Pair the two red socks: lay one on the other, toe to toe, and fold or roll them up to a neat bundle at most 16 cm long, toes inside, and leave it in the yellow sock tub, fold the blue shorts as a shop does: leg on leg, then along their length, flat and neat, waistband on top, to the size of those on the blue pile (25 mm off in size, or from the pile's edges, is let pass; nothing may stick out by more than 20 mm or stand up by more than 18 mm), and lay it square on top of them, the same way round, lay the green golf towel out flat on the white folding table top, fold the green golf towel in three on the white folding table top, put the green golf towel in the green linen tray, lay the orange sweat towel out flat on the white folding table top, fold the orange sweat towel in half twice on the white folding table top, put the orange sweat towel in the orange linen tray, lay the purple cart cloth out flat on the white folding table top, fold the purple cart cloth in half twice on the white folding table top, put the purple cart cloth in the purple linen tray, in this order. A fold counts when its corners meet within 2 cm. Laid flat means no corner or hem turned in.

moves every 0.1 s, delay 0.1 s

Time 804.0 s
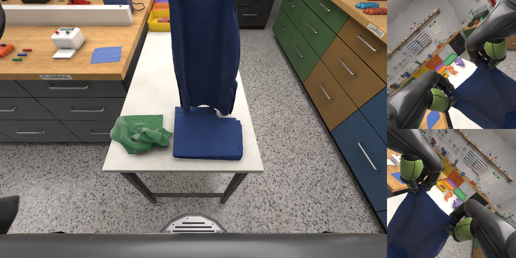C555 R523528383495598521476478595000t516542622i521559625m504556625r487553622l472555609e586504297 L491525383505597522478523405000t516458623i521442625m504444625r488448622l472446609e427516307 E500555

R500497513505501501500 L498500513505500499500
R499498514505501501500 L498500514505499499500
R499498514505501501500 L498500514505499499500
R499498514505501501500 L498500514505499498500
R499499513505500501500 L498501513504499499500
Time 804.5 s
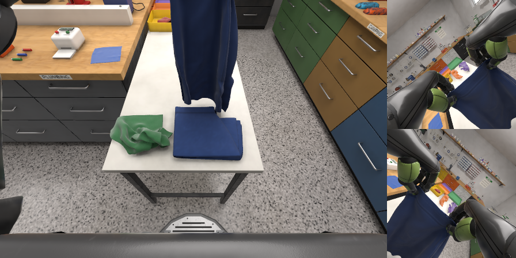C555 R523527392493595530478469593000t516542622i521559625m504556625r487553622l472555609e583506299 L491526392507595531480531407000t516458623i521442625m504444625r488448622l472446609e428518308 E500555

R499500513504500501500 L497501513504500499500
R499502512503500501500 L498503512
R499504512502500501500 L498505511503500499500
R499506510502500501500 L498506510
R499506508 L498506508
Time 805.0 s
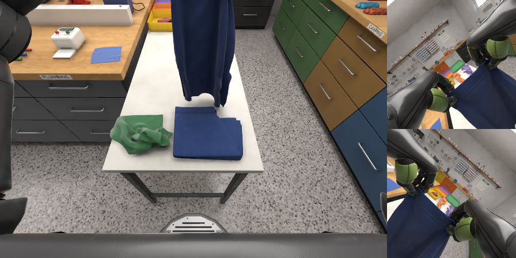C555 R522529400492593535478464591000t516542622i521559625m504556625r487553622l472555609e580509303 L490528400508593536480537409000t516458623i521442625m504444625r488448622l472446609e430521309 E500555

R500504505 L499504505501500500500
R500502502501500500500 L499502503
hold
hold
hold
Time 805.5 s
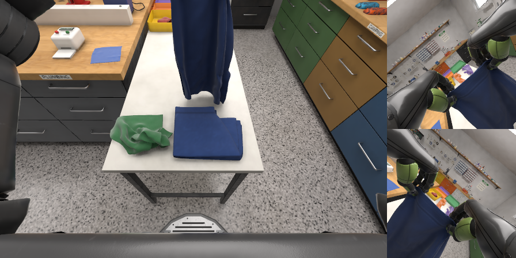C555 R522532403492593536478463590000t516542622i521559625m504556625r487553622l472555609e579511304 L490530403508593537480538409000t516458623i521442625m504444625r488448622l472446609e431523310 E500555

hold
hold
hold
hold
hold
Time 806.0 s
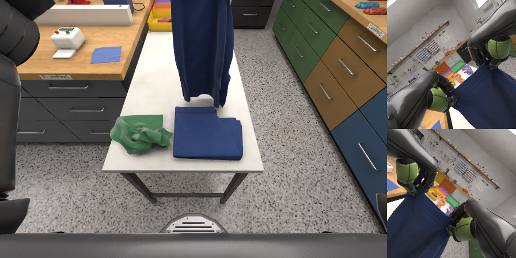C555 R522532403492593536478463590000t516542622i521559625m504556625r487553622l472555609e579511304 L490530403508593537480538409000t516458623i521442625m504444625r488448622l472446609e431523310 E500555

hold
hold
hold
hold
hold
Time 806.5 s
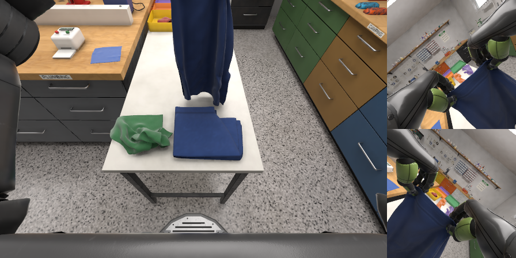C555 R522532403492593536478463590000t516542622i521559625m504556625r487553622l472555609e579511304 L490530403508593537480538409000t516458623i521442625m504444625r488448622l472446609e431523310 E500555

hold
hold
hold
hold
hold
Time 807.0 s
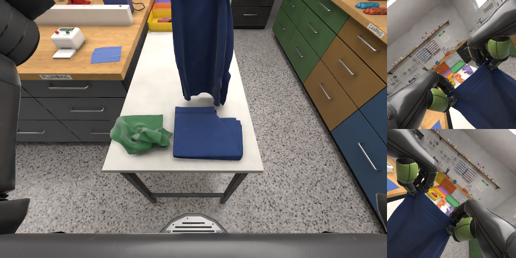C555 R522532403492593536478463590000t516542622i521559625m504556625r487553622l472555609e579511304 L490530403508593537480538409000t516458623i521442625m504444625r488448622l472446609e431523310 E500555

hold
hold
hold
hold
hold
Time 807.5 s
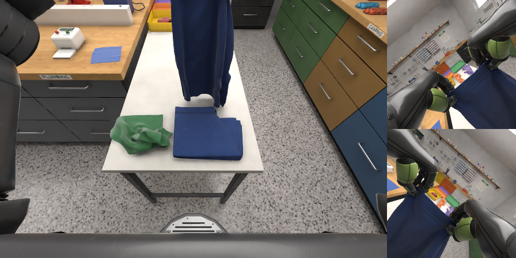C555 R522532403492593536478463590000t516542622i521559625m504556625r487553622l472555609e579511304 L490530403508593537480538409000t516458623i521442625m504444625r488448622l472446609e431523310 E500555

hold
hold
hold
hold
hold
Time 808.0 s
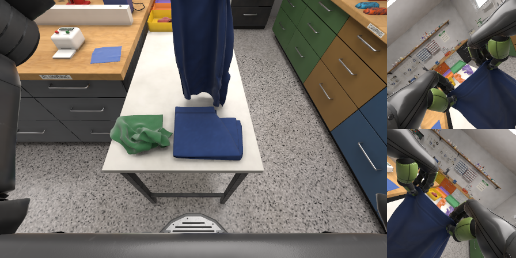C555 R522532403492593536478463590000t516542622i521559625m504556625r487553622l472555609e579511304 L490530403508593537480538409000t516458623i521442625m504444625r488448622l472446609e431523310 E500555

hold
hold
hold
hold
hold
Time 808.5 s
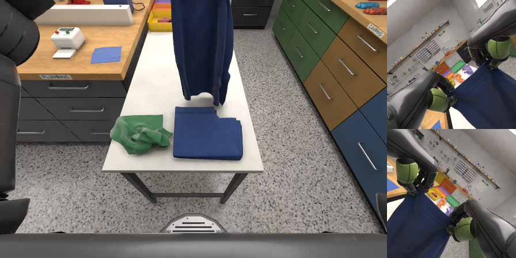C555 R522532403492593536478463590000t516542622i521559625m504556625r487553622l472555609e579511304 L490530403508593537480538409000t516458623i521442625m504444625r488448622l472446609e431523310 E500555

hold
hold
hold
hold
hold
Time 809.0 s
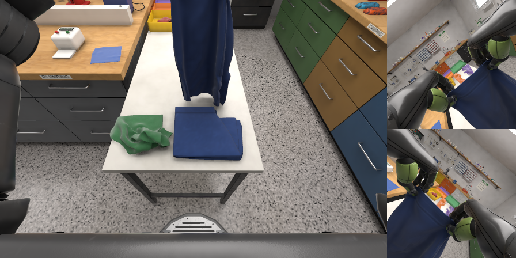C555 R522532403492593536478463590000t516542622i521559625m504556625r487553622l472555609e579511304 L490530403508593537480538409000t516458623i521442625m504444625r488448622l472446609e431523310 E500555

hold
hold
hold
hold
hold
